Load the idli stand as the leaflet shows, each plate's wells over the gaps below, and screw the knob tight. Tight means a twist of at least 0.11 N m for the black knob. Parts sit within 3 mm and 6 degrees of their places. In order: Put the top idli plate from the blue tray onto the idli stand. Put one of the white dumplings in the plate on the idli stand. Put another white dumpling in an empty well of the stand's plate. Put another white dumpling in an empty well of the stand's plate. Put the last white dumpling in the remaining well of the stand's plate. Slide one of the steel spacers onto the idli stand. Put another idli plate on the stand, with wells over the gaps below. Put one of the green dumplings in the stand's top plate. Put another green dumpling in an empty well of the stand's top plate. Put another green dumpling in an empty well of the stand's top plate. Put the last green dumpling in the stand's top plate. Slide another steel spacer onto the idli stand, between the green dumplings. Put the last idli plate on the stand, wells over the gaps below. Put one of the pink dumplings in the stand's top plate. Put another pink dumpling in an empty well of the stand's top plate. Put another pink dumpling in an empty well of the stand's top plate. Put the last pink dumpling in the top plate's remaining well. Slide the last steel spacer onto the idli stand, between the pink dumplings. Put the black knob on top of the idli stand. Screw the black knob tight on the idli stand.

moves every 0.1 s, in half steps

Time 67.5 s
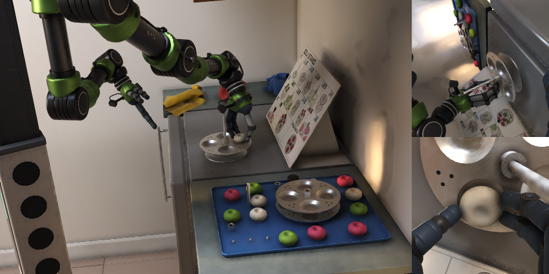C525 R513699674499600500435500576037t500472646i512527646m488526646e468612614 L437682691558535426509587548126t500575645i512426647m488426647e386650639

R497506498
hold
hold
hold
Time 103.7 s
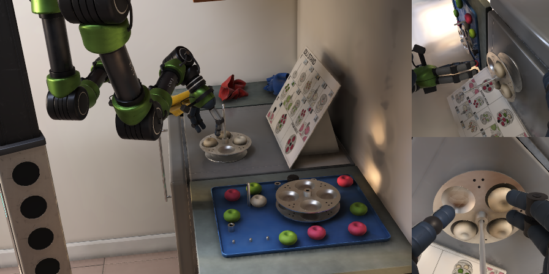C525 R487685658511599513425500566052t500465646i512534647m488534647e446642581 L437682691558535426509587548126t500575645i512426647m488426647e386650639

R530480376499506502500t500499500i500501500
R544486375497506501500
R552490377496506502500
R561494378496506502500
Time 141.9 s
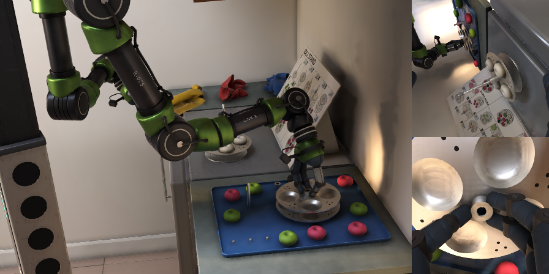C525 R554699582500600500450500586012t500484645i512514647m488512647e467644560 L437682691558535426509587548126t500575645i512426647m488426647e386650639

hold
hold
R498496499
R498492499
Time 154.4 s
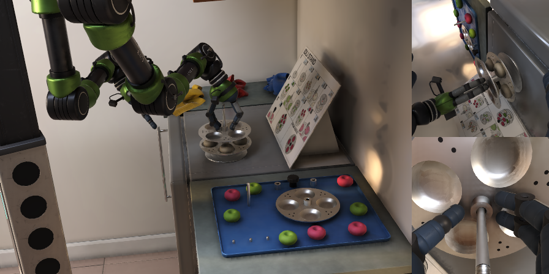C525 R500689674498600499404499528032t500474645i512523646m488524646e455632597 L437682691558535426509587548126t500575645i512426647m488426647e386650639

hold
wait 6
R499490495t500498500i500502500m500502500
R499482490t500495500i500505500m500504500
R496470484t500495500m500505500
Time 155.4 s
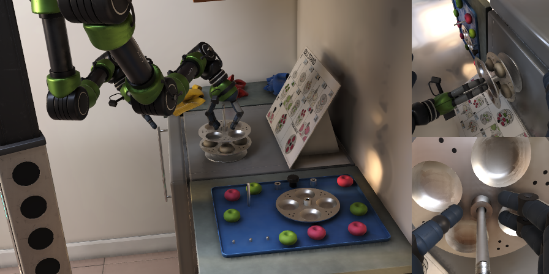C525 R500688673498600499404499527037t500472646i512526646m488527646e455632597 L437682691558535426509587548126t500575645i512426647m488426647e386650639

R494464475
R489466461t500495500i500505500m500505500
R486474445
R486480429t500495500i500505500m500505500
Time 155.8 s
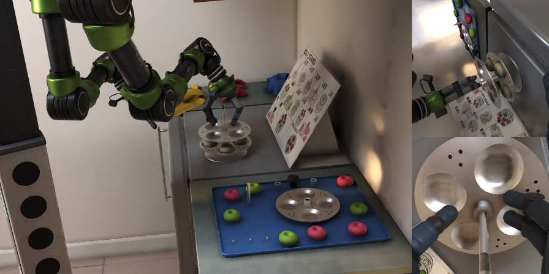C525 R499683669499600499404499528048t500467646i512532646m488532646e454635592 L437682691558535426509587548126t500575645i512426647m488426647e386650639

R492484416i500504500
R502488406t500497500m500503500
R515492397
R529496389
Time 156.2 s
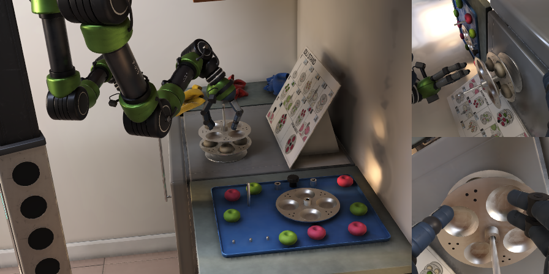C525 R499681655499600500404499527055t500463646i512535646m488535646e451641581 L437682691558535426509587548126t500575645i512426647m488426647e386650639

R538500381
R545502378501502498500
R549502375
R551502375
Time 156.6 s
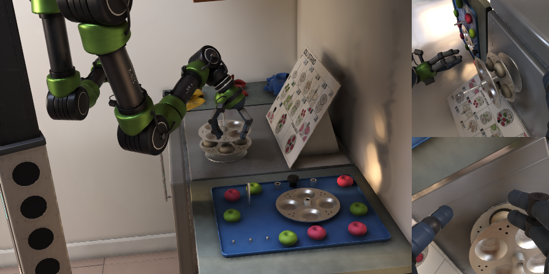C525 R505682637499600500404499528055t500463646i512535646m488535646e449646568 L437682691558535426509587548126t500575645i512426647m488426647e386650639

R551502375
R550508381499500497500
R547514386
R542524399
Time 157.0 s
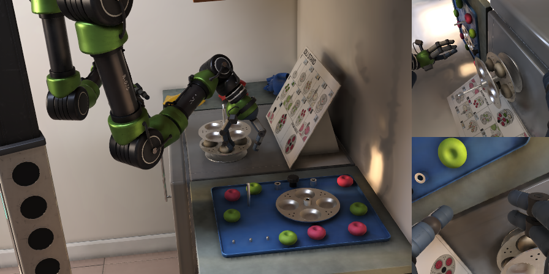C525 R513683619499600500404499528055t500463646i512535646m488535646e446649557 L437682691558535426509587548126t500575645i512426647m488426647e386650639

R534532416
R524546440
R515556460
R507566476
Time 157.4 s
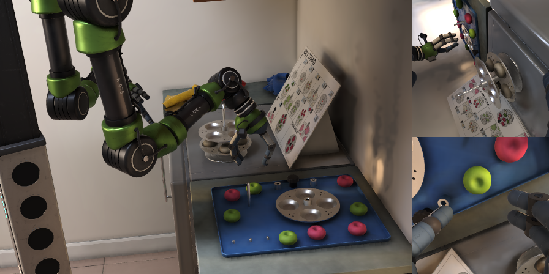C525 R518689608499600500404499528055t500463646i512535646m488535646e443649551 L437682691558535426509587548126t500575645i512426647m488426647e386650639

R505568487
R504564493
R500558496
R499552497
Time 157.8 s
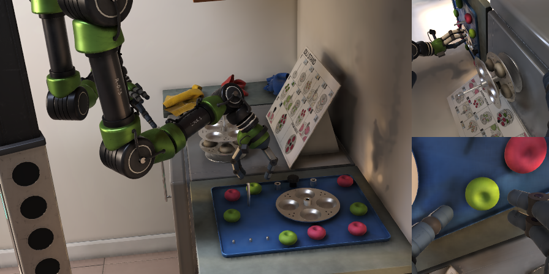C525 R519699606500600500404500528055t500463646i512535646m488535646e442649550 L437682691558535426509587548126t500575645i512426647m488426647e386650639

R498548496
R498540496
R498534496
hold
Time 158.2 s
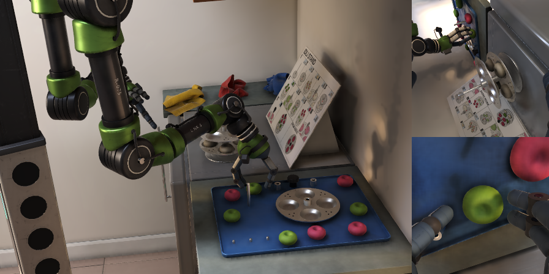C525 R519706606500600500404500528055t500463646i512535646m488535646e441650550 L437682691558535426509587548126t500575645i512426647m488426647e386650639

R499512497
hold
hold
hold
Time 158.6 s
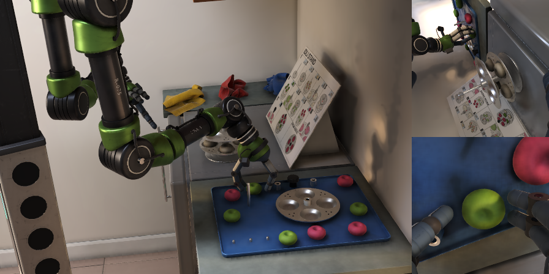C525 R519708606500600500404500528055t500463646i512535646m488535646e441650550 L437682691558535426509587548126t500575645i512426647m488426647e386650639

R498498499
hold
hold
hold
R497498501
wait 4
R500500500t500505500i500496500m500495500
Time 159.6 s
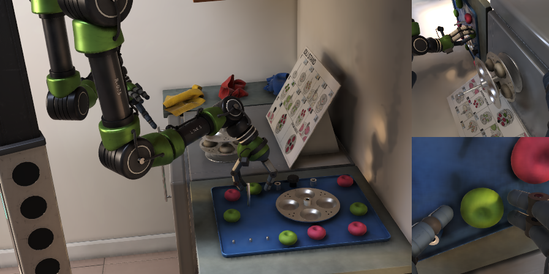C525 R519708606500600500404500528055t500463646i512535646m488535646e441650550 L437682691558535426509587548126t500575645i512426647m488426647e386650639

hold
Rt500505500i500495500
Rt500505500i500496500m500495500
Rt500505500i500496500m500495500
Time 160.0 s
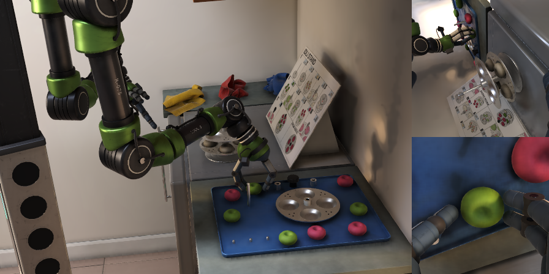C525 R519708606500600500404500528044t500469646i512530646m488530646e441650550 L437682691558535426509587548126t500575645i512426647m488426647e386650639

Rt500505500i500496500m500495500
Rt500505500i500496500m500495500
Rt500505500i500496500m500495500
Rt500502499i500499500m500499500
Rt500504498i500498499m500498499
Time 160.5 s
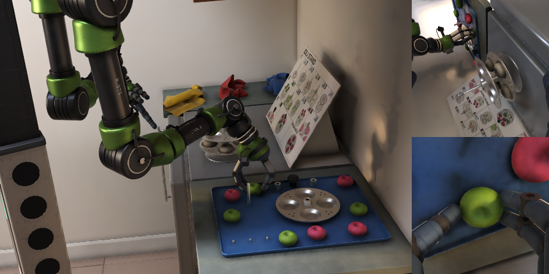C525 R519708606500600500404500528038t500472646i512528647m488527647e441650550 L437682691558535426509587548126t500575645i512426647m488426647e386650639

hold
Rt500505499i500496499m500496499
hold
R499500497
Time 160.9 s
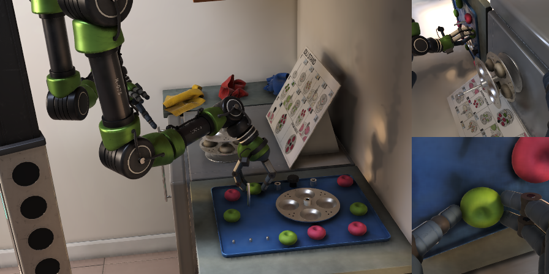C525 R519708606500600500404500528037t500473645i512528646m488527646e441650550 L437682691558535426509587548126t500575645i512426647m488426647e386650639

hold
hold
R499492497
R498482499
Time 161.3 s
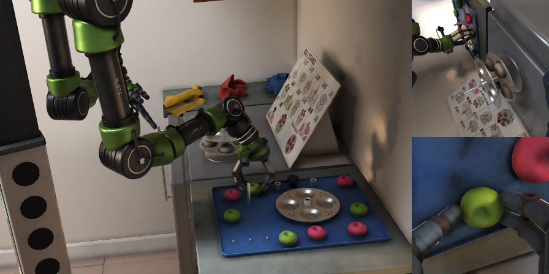C525 R519707606500600500404500528037t500473645i512528646m488527646e441650550 L437682691558535426509587548126t500575645i512426647m488426647e386650639

R498464499
R497448501
R499436506500498500500
R499430513500494500500
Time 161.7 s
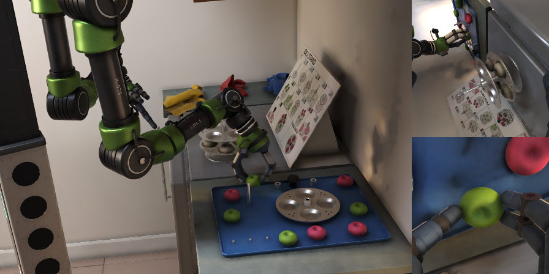C525 R519700607500600500404500528037t500473645i512528646m488527646e441650550 L437682691558535426509587548126t500575645i512426647m488426647e386650639

R498430531500486500500
R495432548500478500500
R493438570500468500500
R490442587500462500500
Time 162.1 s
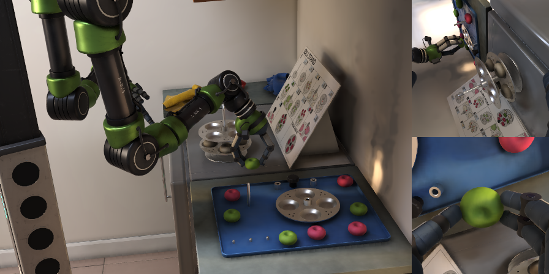C525 R518690615500600500401500516037t500473645i512528646m488527646e444649553 L437682691558535426509587548126t500575645i512426647m488426647e386650639

R488448598500456500500
R489452605500454500500
R489458608502452501500
R489462608502454501500
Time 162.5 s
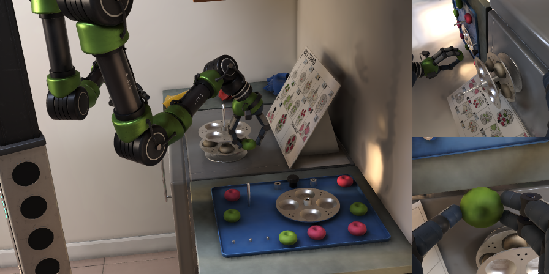C525 R517683631500600500400500491037t500473645i512528646m488527646e449648561 L437682691558535426509587548126t500575645i512426647m488426647e386650639

R486470601502456501500
R483476595503460499500
R482486589503464499500
R479494585503468499500
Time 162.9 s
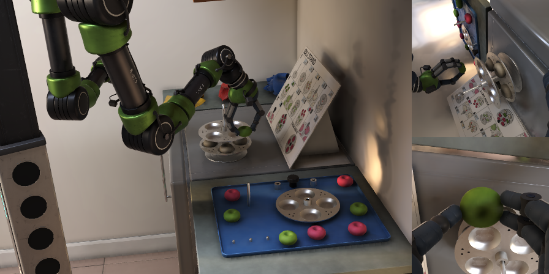C525 R515679646500600500405500470037t500473645i512528646m488527646e452645569 L437682691558535426509587548126t500575645i512426647m488426647e386650639

R478504584502470501500
R475512581500474500500
R477514575500476500500
R477514566500480500500
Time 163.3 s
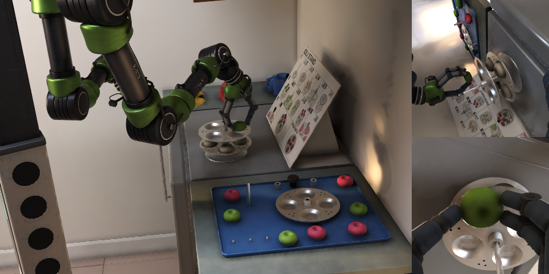C525 R511681659500600500410500457037t500473645i512528646m488527646e454643577 L437682691558535426509587548126t500575645i512426647m488426647e386650639

R480518549502484501500
R486520536503488499500
R491524518
R495524509
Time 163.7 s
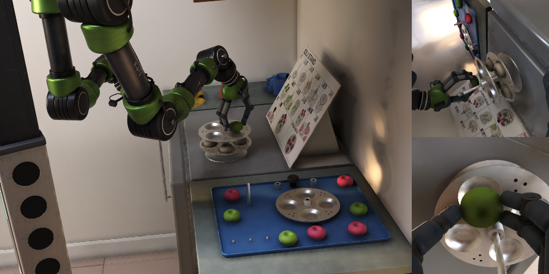C525 R509685665500600500413500451037t500473645i512528646m488527646e455641580 L437682691558535426509587548126t500575645i512426647m488426647e386650639

hold
hold
R499502497
hold
hold
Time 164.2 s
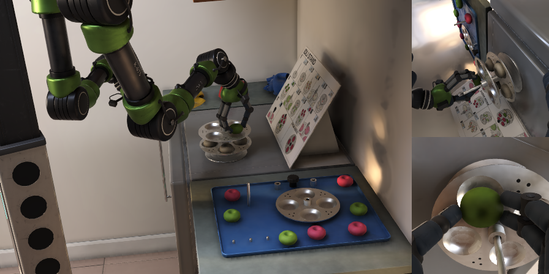C525 R509686666500600500413500451037t500473645i512528646m488527646e455641580 L437682691558535426509587548126t500575645i512426647m488426647e386650639

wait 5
R500500496
R500504496
R501508494
R500512496
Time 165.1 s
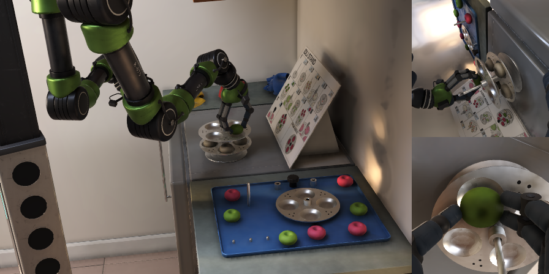C525 R509687665500600500413500451037t500473645i512528646m488527646e454641580 L437682691558535426509587548126t500575645i512426647m488426647e386650639

R499510497
R499508497
hold
R499502497
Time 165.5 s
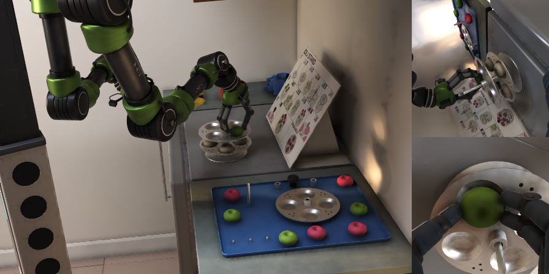C525 R509689665500600500413500451037t500473645i512528646m488527646e454642580 L437682691558535426509587548126t500575645i512426647m488426647e386650639

hold
hold
hold
Rt500503500i500497500
Rt500501500i500499500m500499500
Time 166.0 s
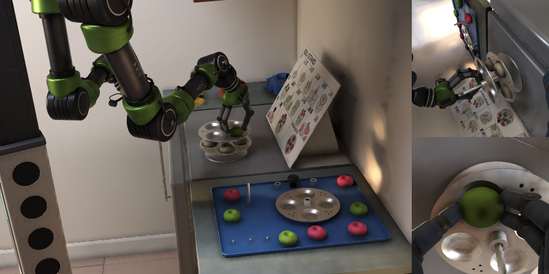C525 R509689665500600500413500451037t500473645i512528646m488527646e454642580 L437682691558535426509587548126t500575645i512426647m488426647e386650639

Rt500499500i500501500m500501500
Rt500498500i500502500m500503500
Rt500497500i500504500m500504500
Rt500496500i500505500m500505500
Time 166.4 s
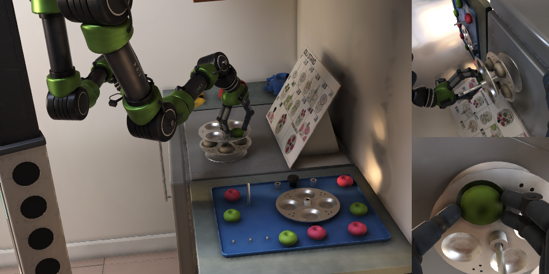C525 R509689665500600500413500451041t500471646i512530646m488529647e454642580 L437682691558535426509587548126t500575645i512426647m488426647e386650639

Rt500494500i500504500m500505500
hold
hold
hold
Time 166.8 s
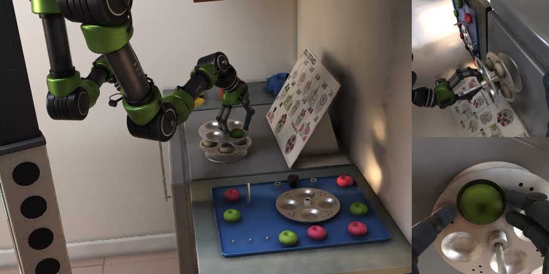C525 R509689665500600500413500451051t500465646i512533646m488533647e454642580 L437682691558535426509587548126t500575645i512426647m488426647e386650639

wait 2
R499490497
R500482496
R502466492
R506456485500502500500
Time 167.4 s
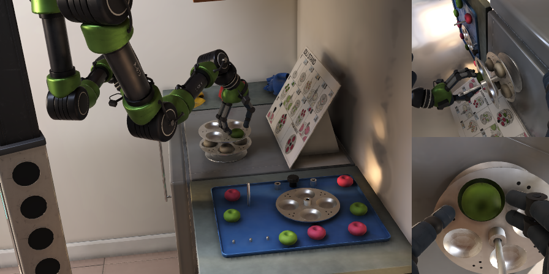C525 R510686665500600501413500451051t500465646i512533646m488533647e455642580 L437682691558535426509587548126t500575645i512426647m488426647e386650639

R510452471500506500500
R512456453500512500500t500499500i500501500m500501500
R518466427500518500500
R523476402499526502500
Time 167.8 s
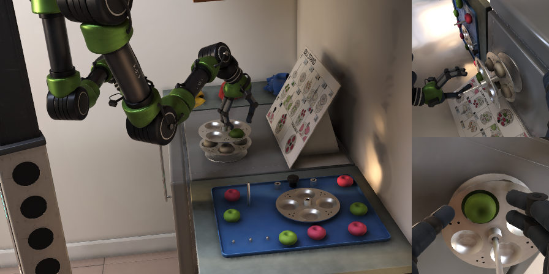C525 R512680658500600501410501457052t500465646i512534646m488534647e454643577 L437682691558535426509587548126t500575645i512426647m488426647e386650639

R528484382499530502500
R529490369499532502500t500499500i500501500m500501500
R529496361498532499500
R527498360498532499500
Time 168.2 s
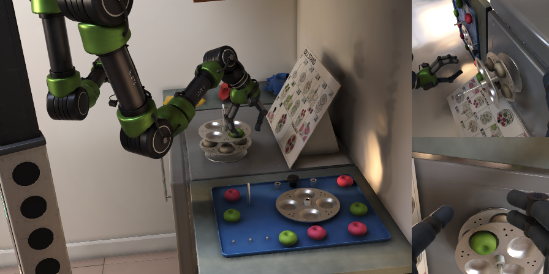C525 R517678638500600501404500472054t500464646i512535646m488535647e452646567 L437682691558535426509587548126t500575645i512426647m488426647e386650639

R525504361498530499500
R524506363498528499500
R524510363498526499500
R525510361500526500500i500501500m500501500
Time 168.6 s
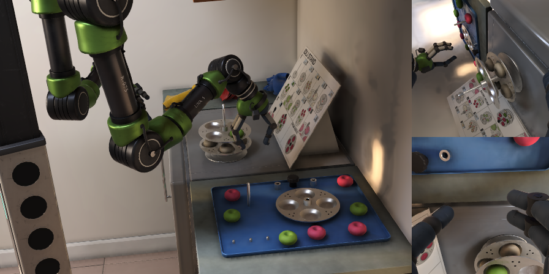C525 R521679617500600500401500487054t500464646i512535646m488535647e446649556 L437682691558535426509587548126t500575645i512426647m488426647e386650639

R525510361500526500500
R525510361499526502500
R526508359497526501500
R528508359498526499500
